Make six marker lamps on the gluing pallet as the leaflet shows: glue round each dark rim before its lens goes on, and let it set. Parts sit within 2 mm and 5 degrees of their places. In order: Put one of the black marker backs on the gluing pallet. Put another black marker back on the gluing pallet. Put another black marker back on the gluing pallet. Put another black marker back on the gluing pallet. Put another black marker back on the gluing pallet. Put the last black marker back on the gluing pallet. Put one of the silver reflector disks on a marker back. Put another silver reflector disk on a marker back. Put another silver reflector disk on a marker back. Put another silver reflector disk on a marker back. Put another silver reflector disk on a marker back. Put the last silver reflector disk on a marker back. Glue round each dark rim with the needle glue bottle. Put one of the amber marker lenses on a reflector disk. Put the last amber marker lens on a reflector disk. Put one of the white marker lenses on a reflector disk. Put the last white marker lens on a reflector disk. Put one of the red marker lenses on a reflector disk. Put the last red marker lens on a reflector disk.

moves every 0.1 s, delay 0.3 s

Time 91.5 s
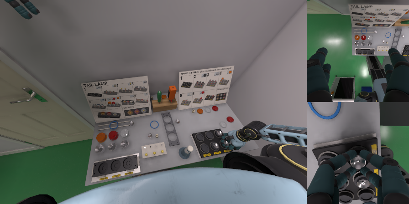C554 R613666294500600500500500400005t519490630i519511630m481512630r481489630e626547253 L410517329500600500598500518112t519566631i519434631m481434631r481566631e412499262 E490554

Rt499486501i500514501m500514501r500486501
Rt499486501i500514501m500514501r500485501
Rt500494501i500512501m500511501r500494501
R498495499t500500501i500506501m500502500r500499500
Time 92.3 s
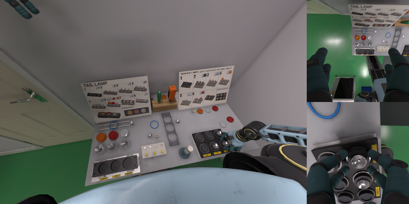C554 R613666294500600500500500400037t519474631i519528631m481527631r481475631e626547253 L410517329500600500598500518112t519566631i519434631m481434631r481566631e412499261 E490554

R445482532500496500500
R440488536500496500500
R438492537500496500500
R437495537500496500500
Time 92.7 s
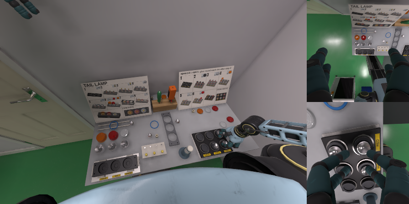C554 R606659298500600500503500400031t518477631i519524631m481523631r481476631e626546252 L410517329500600500598500518112t519566631i519434631m481434631r481566631e412499262 E490554

R437497536500496500500
R437500536501496500500
R436502536501496500500e477527554
R437505537501496501500e471526555
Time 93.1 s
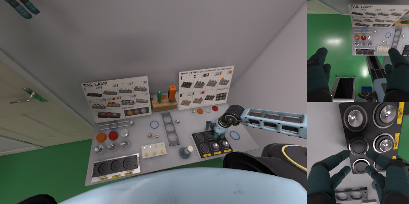C554 R588656309501600500507500400030t518477631i519523631m481523631r481477631e625553262 L410517329500600500598500518112t519566631i519434631m481434631r481566631e412499261 E490554

R437507537501496500500e465526555
R439513536500495500500
R441518534501495500500
R450524528
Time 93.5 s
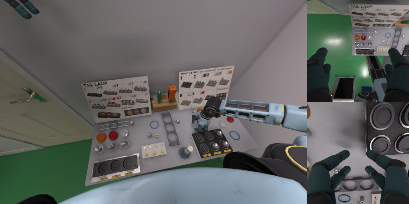C554 R569656321500600500511500401030t518477631i519523631m481523631r481477631e619562278 L411517328500600500598500518112t519566631i519434631m481434631r481566631e412499261 E490554

R464528520501497501500
R478525511
hold
R496508501
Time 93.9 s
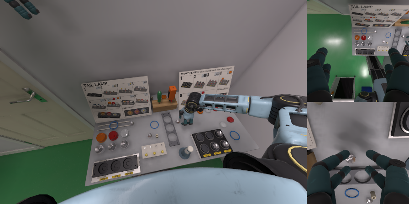C554 R551661331501600499516499401030t518477631i519523631m481523631r481477631e606570293 L411517328500600500598500518112t519566631i519434631m481434631r481566631e412499261 E490554

hold
hold
hold
R500506499t500505500i500495500m500496500r500505500
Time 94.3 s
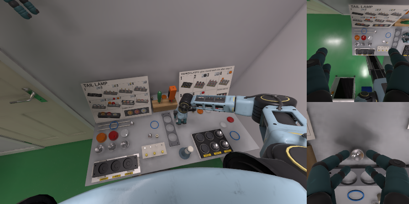C554 R546668335500600500517500402030t518477631i519523631m481523631r481477631e601575297 L411517328500600500598500518112t519566631i519434631m481434631r481566631e412499260 E490554

R500513499
R500518499t500505500m500496500r500505500
R500519499t500505500i500495500m500496500r500505500
R500516499t500505500i500496500m500496500r500505500
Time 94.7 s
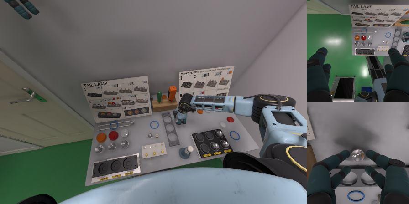C554 R545669335500600500517500402026t518479631i519521631m481522631r481478631e600575297 L411517328500600500598500518112t519566631i519434631m481434631r481566631e412499261 E490554

R500512499t500505500i500496500m500496500r500505500
Rt500505500i500495500m500496500r500505500
Rt500505500m500496500r500505500
Ri500495500m500496500r500505500
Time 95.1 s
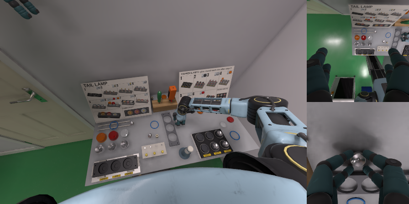C554 R545674335500600500517500402015t518485631i519516631m481517631r481484631e598577297 L411517328500600500598500518112t519566631i519434631m481434631r481566631e412499261 E490554

Rt500501500i500499500m500499500r500501500
Rt500503498i500495498m500495498r500505498
hold
Rm500496498
Rt500502499
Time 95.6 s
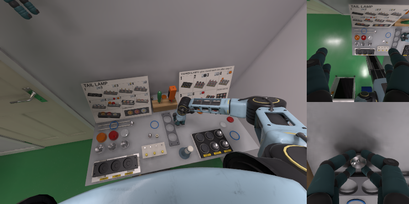C554 R545675335500600501517501402009t518488631i519514631m481515631r481487631e598578298 L411517328500600500598500518112t519566631i519434631m481434631r481566631e412499261 E490554

hold
hold
hold
hold
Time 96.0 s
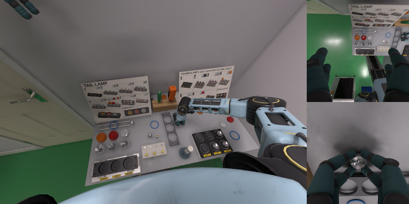C554 R545675335500600500517500402008t519489630i519513631m481514630r481488631e598578298 L411517328500600500598500518112t519566631i519434631m481434631r481566631e412499261 E490554

R501500498
R501496498
R502486497
R506475496
R518466489
R531463481
R544468473
R553475468
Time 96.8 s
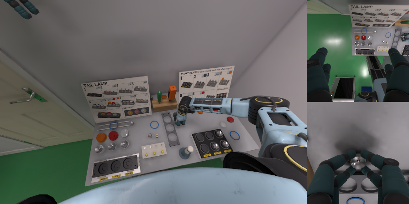C554 R546672334500600500517500402008t519489630i519513631m481514630r481488631e600577297 L411517328500600500598500518112t519566631i519434631m481434631r481566631e412499260 E490554

R558483465
R561489463
R561493463
R561496463
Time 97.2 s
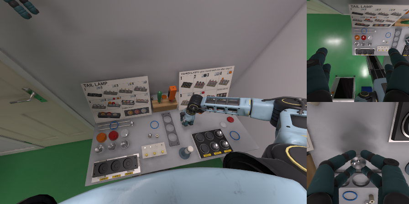C554 R557662328500600501517501402008t519489630i519513631m481514630r481488631e611569288 L411517328500600500598500518112t519566631i519434631m481434631r481566631e412499261 E490554

R560500464
R557503465
R547507471
R535510479500500499500
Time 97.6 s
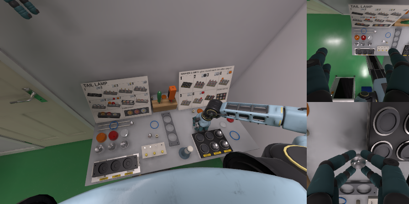C554 R575660318500600501518501402008t519489630i519513631m481514630r481488631e621560274 L411517328500600500598500518112t519566631i519434631m481434631r481566631e412499261 E490554

R521509487
hold
hold
hold
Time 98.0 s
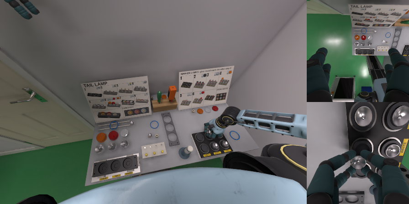C554 R591661309500600500517500402008t519489630i519513631m481514630r481488631e624554264 L410517328500600500598500518112t519566631i519434631m481434631r481566631e412499261 E490554

hold
R500503499
R500506500
R500508500
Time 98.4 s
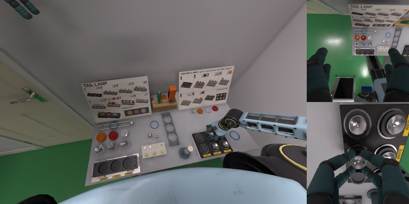C554 R594663307500600500517500402008t519489630i519513631m481514630r481488631e625553262 L411517328500600500598500518112t519566631i519434631m481434631r481566631e412499261 E490554

R499507500
R499506499
R499505499
hold
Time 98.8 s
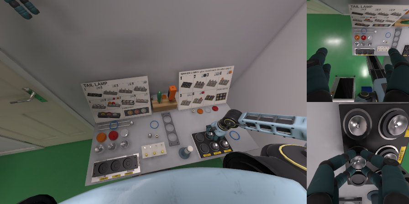C554 R594665307500600500517500402008t519489630i519513631m481514630r481488631e624554264 L410517328500600500598500518112t519566631i519434631m481434631r481566631e412499261 E490554

hold
hold
hold
Rt500501500i500497499m500497499r500503499
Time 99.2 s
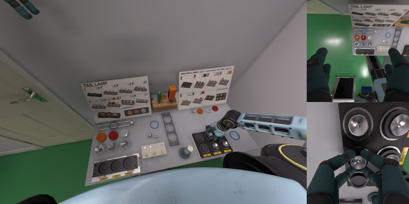C554 R594666307500600500517500402008t519489630i519513631m481514630r481488631e624555264 L411517328500600500598500518112t519566631i519434631m481434631r481566631e412499261 E490554

Ri500499500m500499500r500501500
Rt500499500i500501500m500501500r500499500
Rt500497500i500503500m500503500r500496500
Rt500494500i500506500m500506500r500494500
Rt500488500i500511500m500511500r500488500
Rt500487501i500512501m500513501r500487501
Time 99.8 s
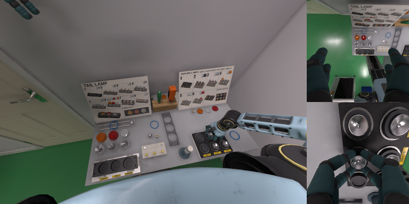C554 R594666308500600500517500402009t519488631i519513631m481515630r481488631e624555265 L410517329500600500598500518112t519566631i519434631m481434631r481566631e412499261 E490554

Ri500512501m500512501r500488501
Rt500498500i500510501m500502500r500496500
Ri500504501m500497500r500501500
Rt500502500i500498500
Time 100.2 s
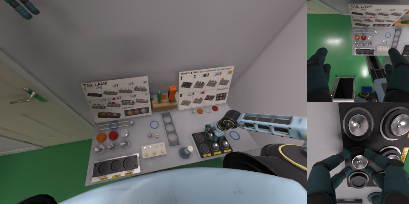C554 R594666308500600500518500402028t519477631i519521630m481525631r481477631e624555265 L410517328500600500598500518112t519566631i519434631m481434631r481566631e412499261 E490554

Ri500496500
Ri500496500
hold
R499498499
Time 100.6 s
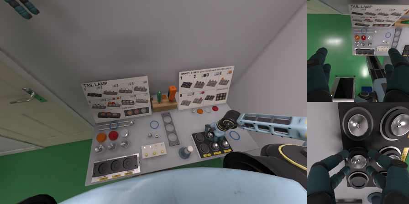C554 R594666307500600500517500402034t519476631i519526631m481524631r481476631e624555265 L411517328500600500598500518112t519566631i519434631m481434631r481566631e412499261 E490554

R494490499500501500500
R485481499500502500500
R466478500500504500500
R448480500500506500500
R434486500500507500500
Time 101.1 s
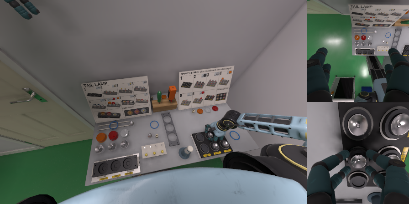C554 R593666307500600500517500402031t519477631i519523631m481523631r481477631e624555264 L410517328500600500598500518112t519566631i519434631m481434631r481566631e412499261 E490554

R426490500500507500500
R423493500500507500500e482526542
R423495500500507500500
R423497500500507500500
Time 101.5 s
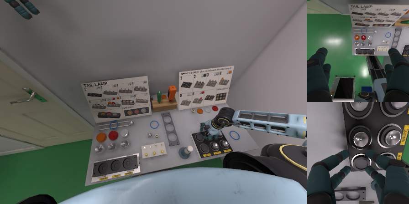C554 R581660308500600500512500401031t519477631i519523631m481523631r481477631e624556267 L410517328500600500598500518112t519566631i519434631m481434631r481566631e412499261 E490554

R423498499500507500500
R423500499500507501500
R422501499501506501500
R423502499501507501500e445531542
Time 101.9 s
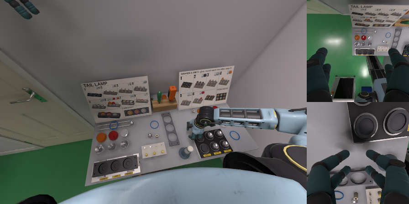C554 R558658308501600500505500400031t519477631i519523631m481523631r481477631e617565280 L411517328500600500598500518112t519566631i519434631m481434631r481566631e412499261 E490554

R422503500501507501500e440529539
R423504500500507500500
R424507500500507500500
R425510499500507501500
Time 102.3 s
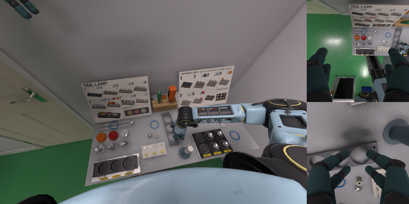C554 R534659308501600500497500400031t519477631i519523631m481523631r481477631e604575294 L411517328500600500598500518112t519566631i519434631m481434631r481566631e412499261 E490554

R429514499501507501500
R442518499501506501500
R458521498501505501500
R476517498
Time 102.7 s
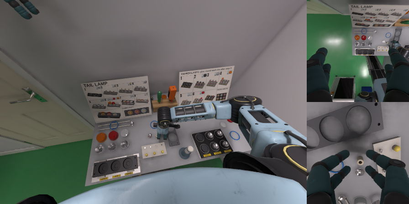C554 R511661308501600499490500401031t519477631i519523631m481523631r481477631e584584303 L411517328500600500598500518112t519566631i519434631m481434631r481566631e412499261 E490554

R489511499
hold
hold
hold
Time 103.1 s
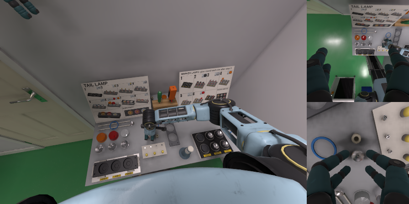C554 R496667308501600500484500401031t519477631i519523631m481523631r481477631e569590304 L411517328500600500598500518112t519566631i519434631m481434631r481566631e412499261 E490554

hold
hold
hold
hold
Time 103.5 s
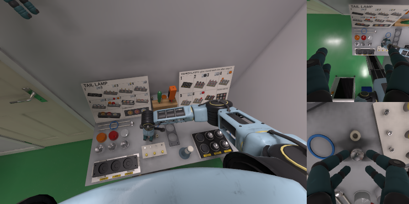C554 R494668308500600500483500401031t519477631i519523631m481523631r481477631e567591304 L411517328500600500598500518112t519566631i519434631m481434631r481566631e412499261 E490554

R502499499
hold
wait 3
R501506500t500505500i500495500m500496500r500504500
R501513500500501500500
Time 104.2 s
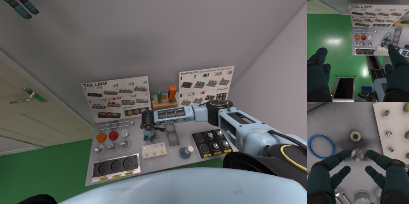C554 R495668308500600500484500401031t519477631i519523631m481523631r481477631e568591304 L411517328500600500598500518112t519566631i519434631m481434631r481566631e412499261 E490554

R501518500t500505500i500495500m500496500r500504500
R501519499t500505500i500495500m500496500r500504500
R501516499t500505500i500495500m500496500r500504500
R501512499t500505500i500495500m500496500r500504500
Rt500505500i500495500m500496500r500504500
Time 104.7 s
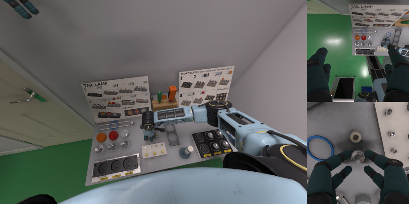C554 R495671309500600500483500401022t519481631i519519631m481520631r481480631e567592303 L411517328500600500598500518112t519566631i519434631m481434631r481566631e412499261 E490554

R501503499t500505500i500495500m500496500r500504500
Rm500496500r500504500
Rm500501500r500504500
Rt500502499i500498499m500498499r500501499
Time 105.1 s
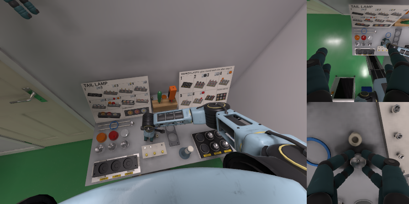C554 R495675309500600500483500402011t519487631i519514631m481516631r481484631e566593302 L411517328500600500598500518112t519566631i519434631m481434631r481566631e412499261 E490554

Rt500504498i500494498m500495498r500504498
hold
Ri500495498
hold
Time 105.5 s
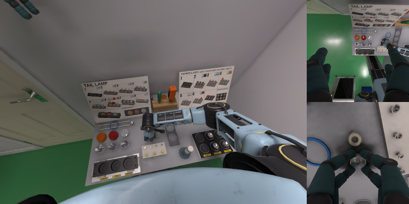C554 R495675309501600500483500402007t519489631i519512631m481515631r481487631e566593303 L411517328500600500598500518112t519566631i519434631m481434631r481566631e412499261 E490554

hold
hold
hold
R501500500
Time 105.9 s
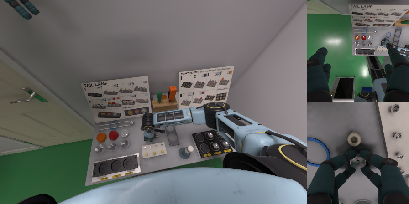C554 R495675309500600500483500402005t519490630i519511631m481514630r481487630e566593303 L411517328500600500598500518112t519566631i519434631m481434631r481566631e412499261 E490554

R501496500
R502483500
R504468501
R512452503e519478512
R522442506
R536440509
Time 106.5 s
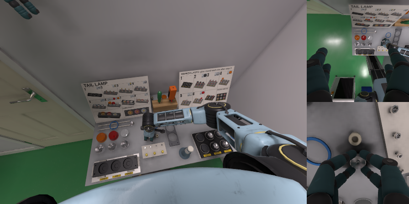C554 R495673308500600500483500402004t519490630i519511630m481513630r481487630e567593302 L411517328500600500598500518112t519566631i519434631m481434631r481566631e412499261 E490554

R548443511
R559452512
R567460510
R573469506
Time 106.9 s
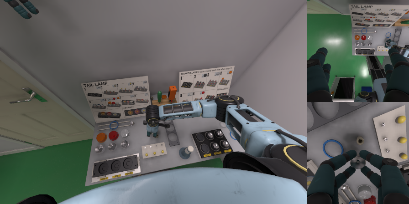C554 R502656311500600501483501402004t519490630i519511630m481513630r481487630e575586306 L411517328500600500598500518112t519566631i519434631m481434631r481566631e412499261 E490554

R577476502
R578483495
R578489489
R578495481
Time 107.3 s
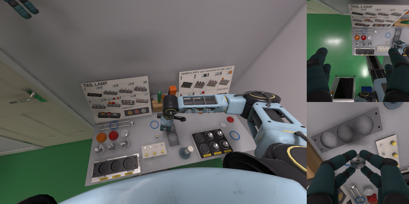C554 R521644314499600501483501402004t519490630i519511630m481513630r481487630e593576302 L411517328500600500598500518112t519566631i519434631m481434631r481566631e412499261 E490554

R576500474
R573505467
R569510462
R565516458
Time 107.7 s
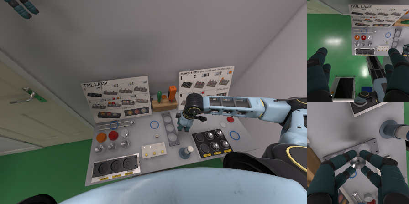C554 R545641311499600501483501402004t519490630i519511630m481513630r481487630e612567288 L411517328500600500598500518112t519566631i519434631m481434631r481566631e412499261 E490554

R560524455
R552534456
R543542459
R530545469
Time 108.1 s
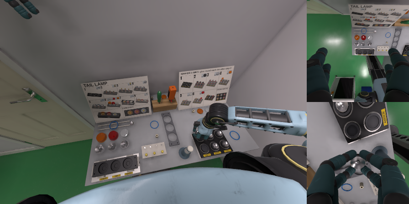C554 R566644300500600501483501402004t519490630i519511630m481513630r481487630e623555267 L410517328500600500598500518112t519566631i519434631m481434631r481566631e412499261 E490554

R518541480
R508529489
hold
hold
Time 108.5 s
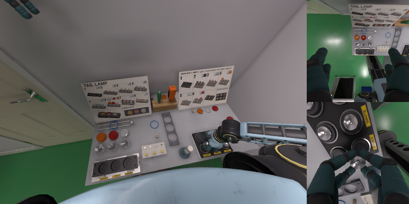C554 R579657289500600500483500402004t519490630i519511630m481513630r481487630e626549258 L410517329500600500598500518112t519566631i519434631m481434631r481566631e412499262 E490554

R500501498
hold
hold
hold
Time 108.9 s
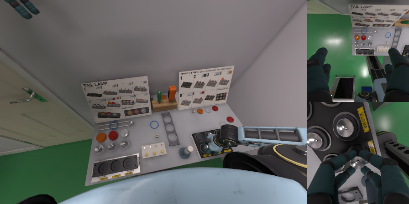C554 R580663287500600500483500402004t519490630i519511630m481513630r481487630e625552260 L410517328500600500598500518112t519566631i519434631m481434631r481566631e412499261 E490554

hold
R499500500
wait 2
R499499499
hold
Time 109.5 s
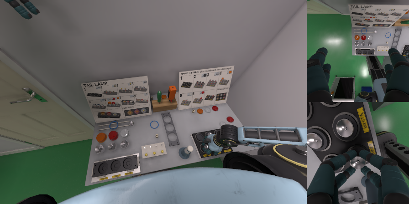C554 R580663287500600500483500402004t519490630i519511630m481513630r481487630e625552260 L410517329500600500598500518112t519566631i519434631m481434631r481566631e412499261 E490554

hold
R500503499
R500506499
R500508499
R500507499
R500506499
R500505499
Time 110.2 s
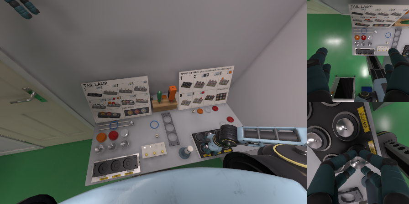C554 R580663288500600500483500402004t519490630i519511630m481513630r481487630e625553261 L410517329500600500598500518112t519566631i519434631m481434631r481566631e412499261 E490554

hold
R499502499
hold
hold
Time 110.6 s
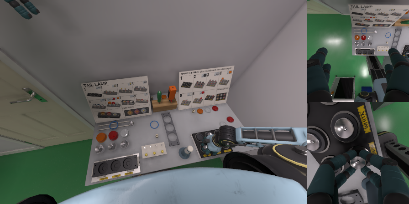C554 R580666288500600500483500402004t519490630i519511630m481513630r481487630e625554262 L410517328500600500598500518112t519566631i519434631m481434631r481566631e412499261 E490554

hold
Rt500501499i500498499m500498499r500502499
Rt500495500i500504500m500503500r500497500
Rt500489501i500510501m500508501r500492501
Rt500488501i500512501m500510501r500490501
Rt500488501i500513501m500510501r500489501
Ri500511501
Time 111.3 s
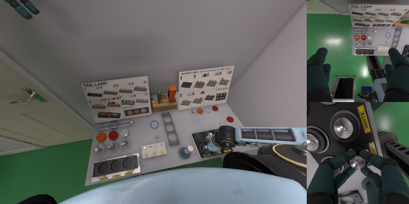C554 R580666288500600500483500402007t519488630i519511630m481514630r481486630e625554262 L410517329500600500598500518112t519566631i519434631m481434631r481566631e412499261 E490554

Rt500498500i500511501m500503500r500497500
Ri500506501
R499493500i500499500m500499500r500501500
R496482502
